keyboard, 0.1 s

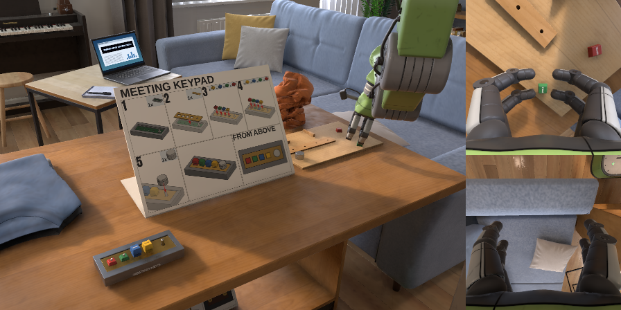R 938 367 1472, 0 100 0, -85 0 -53, 126, tips 18 -74 147, 18 74 147, -18 74 147, -18 -74 147. L 372 548 1181, -22 97 7, 31 0 95, 24, tips 18 20 131, 18 -20 131, -18 -20 131, -18 20 131. Base. Camera 574, 0 46 89, 100 -1 0

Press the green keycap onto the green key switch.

L> a1 f2
